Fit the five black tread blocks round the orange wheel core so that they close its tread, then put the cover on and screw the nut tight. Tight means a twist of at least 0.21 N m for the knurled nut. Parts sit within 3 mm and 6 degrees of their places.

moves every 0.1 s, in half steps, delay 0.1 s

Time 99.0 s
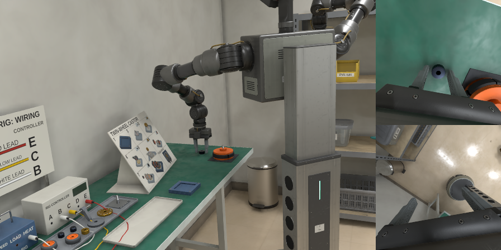C513 R675550795500600500546500411110e716478750 L500657741501600500591499458046e460550711

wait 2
L500500500500500500460
L500500500500500500460
L500500500500500500460
L500500500500500500460
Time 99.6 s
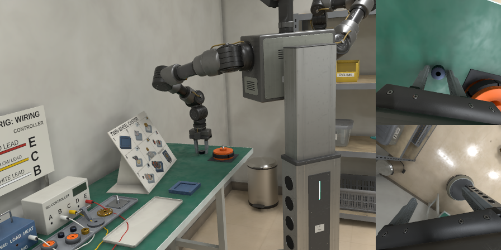C513 R675550795500600500546500411110e716478750 L500658741501600500591499458036e461551711

L500500500500500500470
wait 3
L500478500
L500454498500498500500
L503424496500496500500
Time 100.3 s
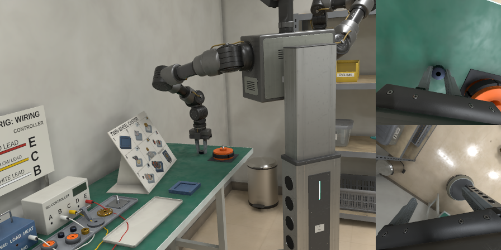C513 R675550795500600500546500411110e716478750 L500657741501600500591499458030e461551711

L510412489500494500500
L530416472500494500500
L553434451498492500500e506464515
L572466431498492500500
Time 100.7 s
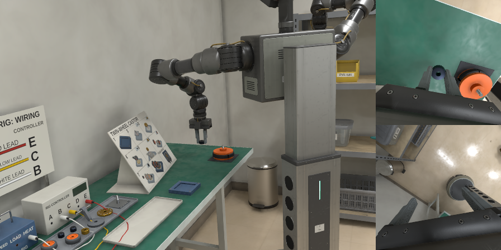C513 R675550795500600500546500411110e716478750 L502641739501600501592500461030e458542710

L581490426498494500500
L585504423498494500500
L580504430498494500500
L564502444
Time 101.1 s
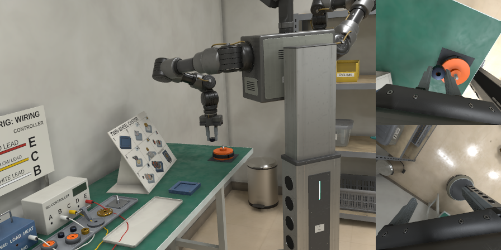C513 R675550795500600500546500411110e716478750 L517637726500600500594500466030e462542716

L546502460500496500500
L523502477
L510502489
hold
